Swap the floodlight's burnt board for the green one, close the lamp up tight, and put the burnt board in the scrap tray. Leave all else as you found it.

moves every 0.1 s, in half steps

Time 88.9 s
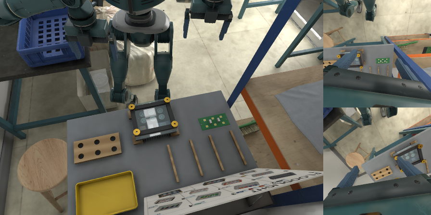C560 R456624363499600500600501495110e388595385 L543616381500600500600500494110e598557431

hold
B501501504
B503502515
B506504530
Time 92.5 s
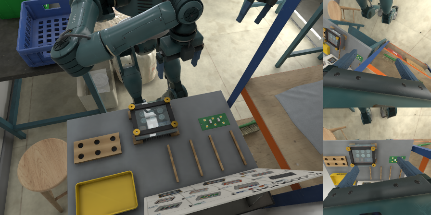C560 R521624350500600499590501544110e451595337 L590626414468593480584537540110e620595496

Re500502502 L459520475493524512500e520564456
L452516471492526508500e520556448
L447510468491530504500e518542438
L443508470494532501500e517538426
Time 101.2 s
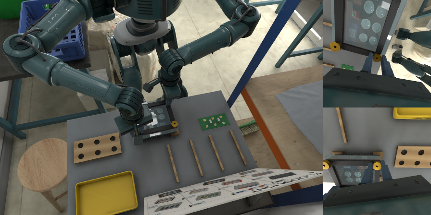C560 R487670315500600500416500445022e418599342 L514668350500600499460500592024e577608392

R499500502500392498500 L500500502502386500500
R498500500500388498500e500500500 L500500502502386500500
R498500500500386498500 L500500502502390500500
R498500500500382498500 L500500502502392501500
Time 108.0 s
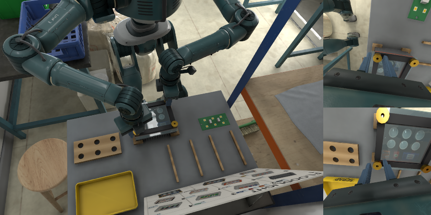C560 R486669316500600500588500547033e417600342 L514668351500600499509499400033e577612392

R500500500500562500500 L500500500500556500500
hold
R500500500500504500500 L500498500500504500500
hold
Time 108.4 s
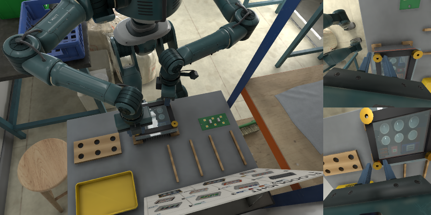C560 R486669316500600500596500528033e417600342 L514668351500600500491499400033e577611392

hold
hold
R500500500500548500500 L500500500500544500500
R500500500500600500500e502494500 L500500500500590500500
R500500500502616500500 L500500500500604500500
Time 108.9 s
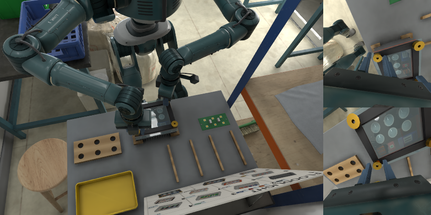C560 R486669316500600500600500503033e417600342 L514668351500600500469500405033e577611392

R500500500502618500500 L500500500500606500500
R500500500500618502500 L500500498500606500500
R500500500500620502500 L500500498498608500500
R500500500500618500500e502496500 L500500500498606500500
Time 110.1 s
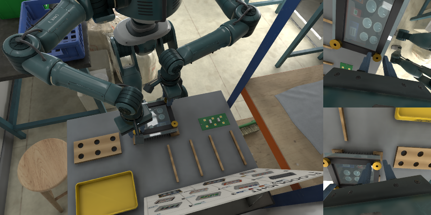C560 R486669316500600500409500459033e417600342 L514668351500600500477500597033e577607392

R500500500502606500500 L500500500500618500500
R500500500502606500500 L500500500500618500500
R500500500500606500500 L500500500500618500500
R500500500500606502500 L500500500500618498500
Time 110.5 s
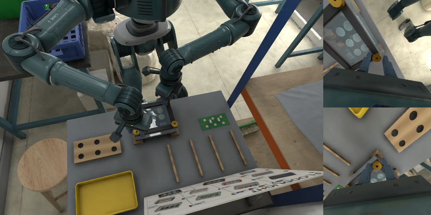C560 R486669315500600500407500538033e417599342 L514668351499600500562500579033e577607392

R500500502502606501500 L500500500498618499500
R500500500502608500500e502494500 L500500500498618500500
R500500500500608500500 L500500500500618500500
R500500500500606502500 L500500500500618500500
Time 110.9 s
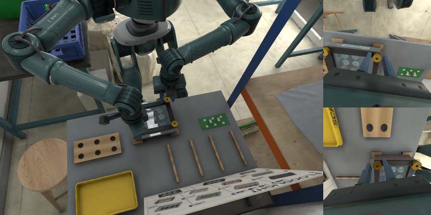C560 R486669316500600500463500593033e417598342 L514668351500600500600500502033e577606392

R500500500502592500467 L500500500500604500467
R500500500500516500500 L500500500500518500500
R500500500500436500500 L500500500500430500500
R500500500500400500500e502496500 L500500500500390500500
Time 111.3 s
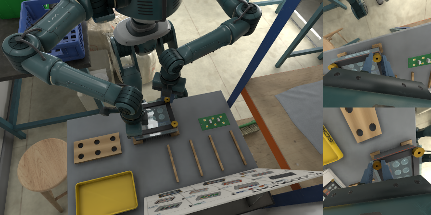C560 R486669316500600500487500599024e417599342 L514668351499600500597501474024e577606392

R500500500500392500500 L500500500502380500500
R500500500498392500500 L500500500502380500500
R500500500498394499500 L502500500500380500500
R500500500500394498500 L502500500500382500500
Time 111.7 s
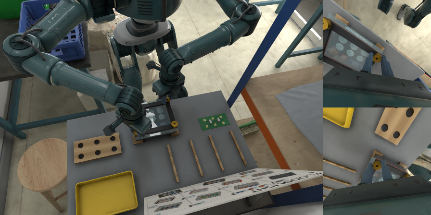C560 R486669316500600500419499559024e417599342 L514668351500600500581501559023e577606392

R500500500500392498500e500498500 L502500500500382500500
R500500500498392499500 L502500500502380500500
R500500500498394499500 L502500500502382500500
R500500500500394498500 L502500501500382500500e502512501
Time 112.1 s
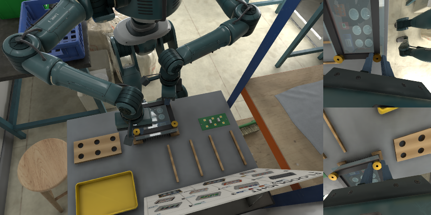C560 R486669316499600500404499473024e418599342 L514668350500600500493500600023e577607392

R500500500500392498500e500500500 L502500501500382500500
R500500500500392498500 L502500501502384500500
R500500500500388498500 L502500501502386500500
R500500500500384498500 L502500501502390501500
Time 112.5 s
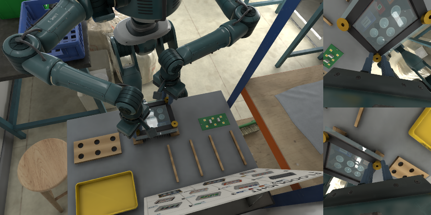C560 R487669316500600500446500416024e417599342 L514668350500600499425500567023e577608392

R500500500500384498500e498496500 L500500502502392501500e504504501
R500500500500382498500 L500500502502392500500
R500500500500380500500 L500500502502392500500
R500500500498382500500 L500500502500394500500
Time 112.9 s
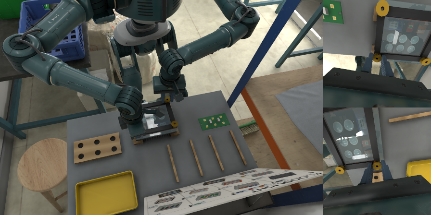C560 R487669316500600500542500409023e417600342 L514668350500600500402500481023e577609392

R500500500498382499500e500498500 L500500502500394500500
R500500500500382498500 L500500502502394501500
R500500500498382499500 L500500502502394501500e500514502
R500500500498380499500 L500500502500392500500
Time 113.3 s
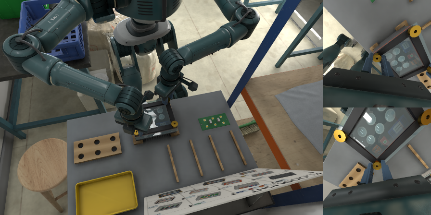C560 R486669316500600500597500475023e417600342 L514668350499600500446499416023e577610392

R500500500500380498500 L500500502500392500500
R500500500500382498500e500498500 L500500502502394500500
R500500500498400499514 L499500502502408500514
R500500500500482498509 L499500502500484500510
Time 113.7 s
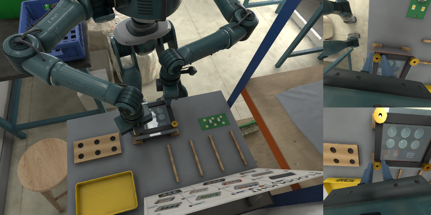C560 R487669316500600500582500557028e417599342 L514668350500600500520500402023e577612392

R500500500502570500500 L500500500500564500500
R500500500500610502500 L498500500500600500500
R500500500500618502500e502496500 L498500500500608500500
R500500500500620500500 L500500500500610500500
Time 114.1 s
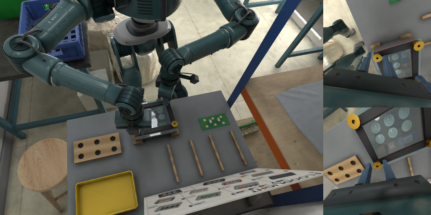C560 R486669316500600500600500492032e417600342 L514668351500600500459499409033e577611392

R500498500500618500500 L500500500500606500500
R500500500502618500500 L500500500500606500500
R500500500500618500500e502496500 L500500500500608500500
R500500500500618500500 L500500500498606500500
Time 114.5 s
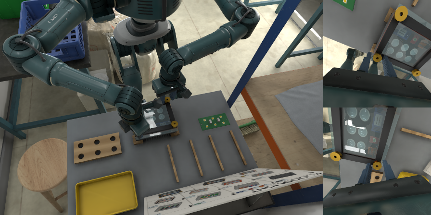C560 R486669316500600500565500424032e417600342 L514668351500600500409500458033e577609392

R500500500500618500500 L500500500498606500500
R500500500502618500500 L500500500500606500500
R500500500502618500500e504494499 L500500500500608500500
R500500500502618501500 L500500500498610500500
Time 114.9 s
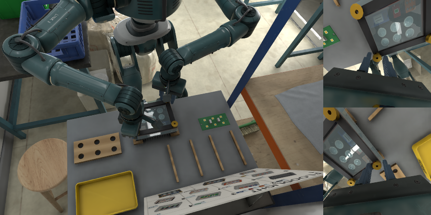C560 R486669315500600500470500405032e417599342 L514668351499600500411499546033e577608392

R500500500500614502500 L502498500498610500500
R500500500500612500500 L500498500500616498500
R500500500500608500500 L500500500500618498500
R500500500502606500500e502496500 L500500500500618500500
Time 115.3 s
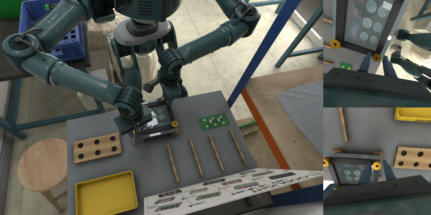C560 R486669315500600500409500459032e417599342 L514668351500600500476500597033e577607392

R500500502502608501500 L500500500500620500500
R500498500500606502500 L500500500500618500500
R500500500500606500500 L500500500500618500500
R500502500500608500500 L500500500500618500500
